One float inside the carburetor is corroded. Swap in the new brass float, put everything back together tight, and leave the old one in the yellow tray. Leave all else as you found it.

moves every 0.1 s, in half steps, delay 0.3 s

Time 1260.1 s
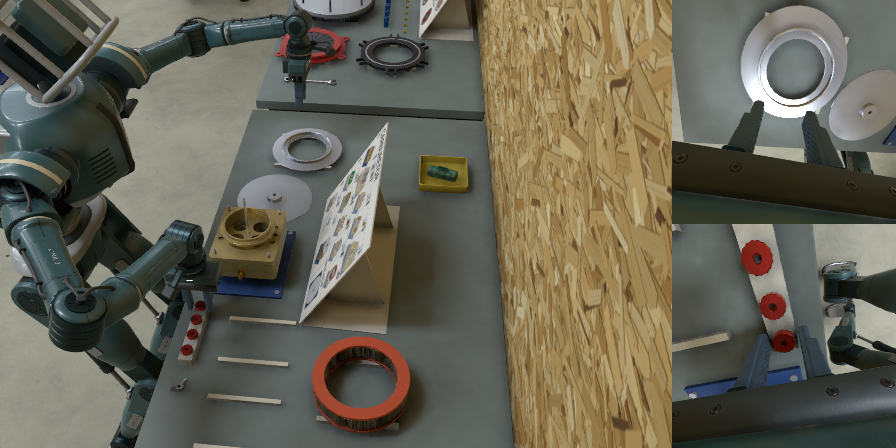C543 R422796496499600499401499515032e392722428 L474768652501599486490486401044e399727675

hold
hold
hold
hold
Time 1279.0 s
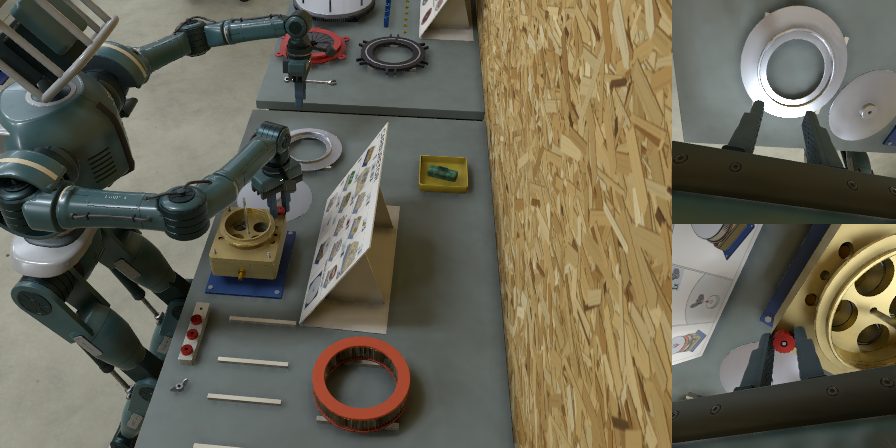C543 R463776553500600498414499449023e427715486 L474768652501599486490486401044e399726675

R500498502500602500500
R500498502500604500500
R500498504502602500500
R500498504502602500500
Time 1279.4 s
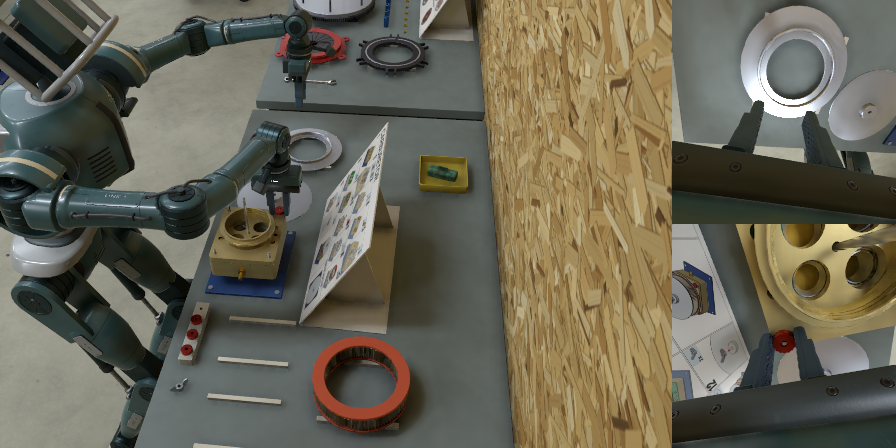C543 R463776553498600499403499525023e427714486 L474768652501599486490486401044e399726675

R500498502500602500500
R502498502500602500500
R502498502500602500500
R502498502500604498500
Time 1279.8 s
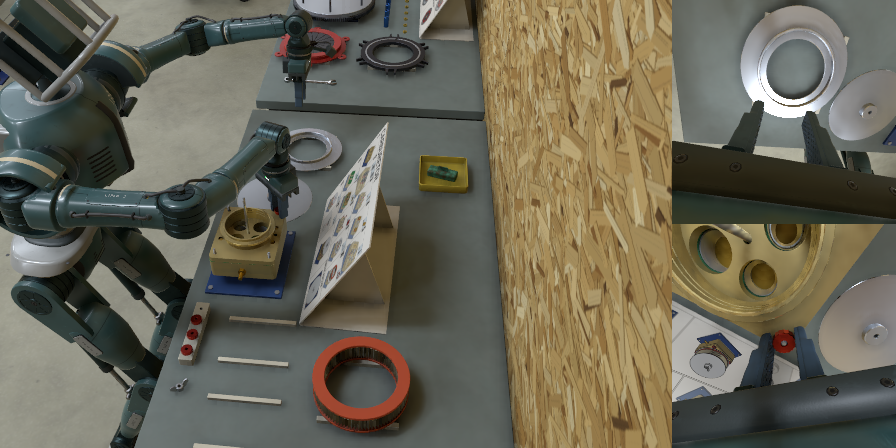C543 R464776552498600500449499586023e427714486 L474768652501599486490486401044e399726675

R502498502500604498500
R502498502500602500500
R502498500500602500500
R502498500500602500500
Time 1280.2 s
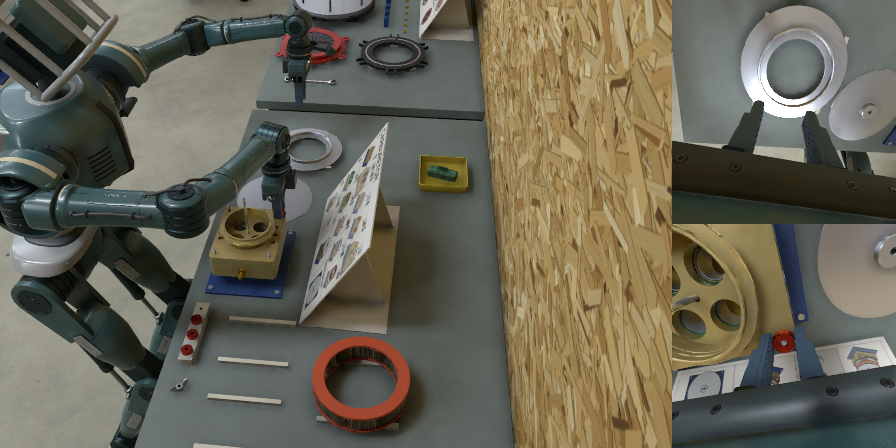C543 R464776552499600501525499597023e427713486 L474768652501599486490486401044e399726675

R502498500500602500500
R502498500500592500500
R502498500500578500500
R502498500500556500500
